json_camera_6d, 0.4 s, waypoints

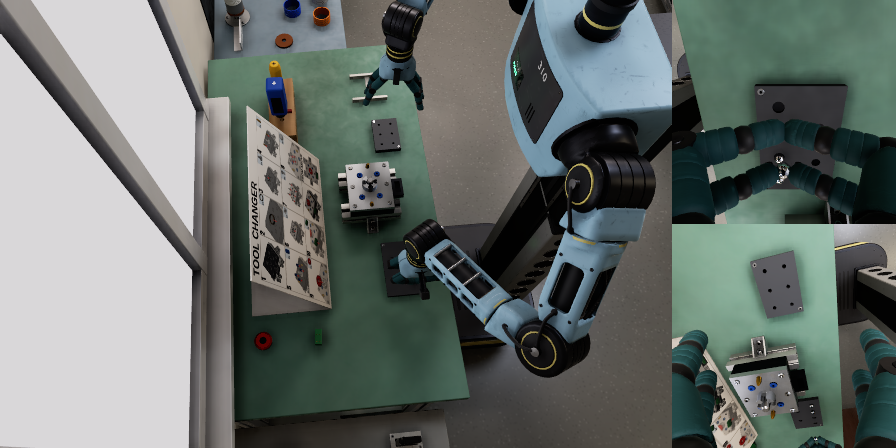R 142 -310 1316, 0 53 85, 99 10 -7, 112, tips 19 -66 131, 19 66 131, -19 66 131, -19 -66 131. L 183 123 1269, 2 41 91, -100 8 -1, 0, tips 19 6 108, 19 -6 108, -19 -11 109, -19 11 109. Base. Camera 2106, -2 -41 -91
{"right": {"position": [0.142, -0.310, 1.316], "rotation": [0.124, -0.842, 0.525, 0.992, 0.104, -0.068], "gripper": 0.112, "thumb": [0.019, -0.066, 0.131], "index": [0.019, 0.066, 0.131], "middle": [-0.019, 0.066, 0.131], "ring": [-0.019, -0.066, 0.131]}, "left": {"position": [0.183, 0.123, 1.269], "rotation": [0.082, 0.909, -0.409, -0.996, 0.084, -0.013], "gripper": 0.000, "thumb": [0.019, 0.006, 0.108], "index": [0.019, -0.006, 0.108], "middle": [-0.019, -0.011, 0.109], "ring": [-0.019, 0.011, 0.109]}, "base": [0.000, 0.000, 0.000]}

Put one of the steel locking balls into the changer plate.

{"right": {"position": [0.142, -0.310, 1.316], "rotation": [0.124, -0.842, 0.525, 0.992, 0.104, -0.068], "gripper": 0.112, "thumb": [0.019, -0.067, 0.131], "index": [0.019, 0.066, 0.131], "middle": [-0.019, 0.066, 0.131], "ring": [-0.019, -0.066, 0.131]}, "left": {"position": [0.139, 0.004, 1.256], "rotation": [0.082, 0.909, -0.409, -0.996, 0.084, -0.013], "gripper": 0.000, "thumb": [0.019, 0.005, 0.107], "index": [0.019, -0.004, 0.106], "middle": [-0.019, -0.006, 0.106], "ring": [-0.019, 0.006, 0.106]}, "base": [0.000, 0.000, 0.000]}
